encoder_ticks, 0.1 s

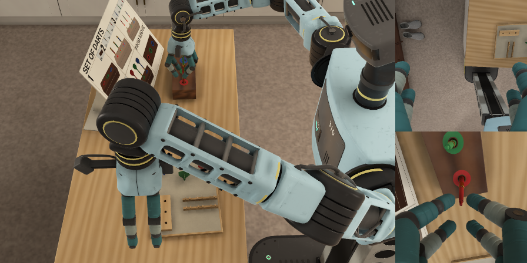R joints 85 80 -94 89 -86 79 21, 454 -465 124, 3 8 -100, -97 22 -1, 12, tips 18 -14 131, 19 14 131, -19 14 131, -19 -14 131. L joints 144 23 -129 47 -47 115 -74, 502 267 526, 0 0 -100, 0 -100 0, 112, tips 19 66 131, 19 -66 131, -19 -66 131, -19 66 131. Torso joints 732. Base. Camera 423 666 1194, -1 -63 -78, -100 3 -1
3012,2960,983,3060,1068,2946,2287,12,18,-14,131,19,14,131,-19,14,131,-19,-14,131,3689,2314,586,2584,1518,3357,1211,112,19,66,131,19,-66,131,-19,-66,131,-19,66,131,732,0,0,2048

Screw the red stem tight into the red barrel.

2999,2956,998,3054,1071,2985,1883,12,18,-15,131,19,14,131,-19,13,131,-19,-14,131,3689,2314,586,2584,1518,3357,1211,112,19,66,131,19,-66,131,-19,-66,131,-19,66,131,732,0,0,2048
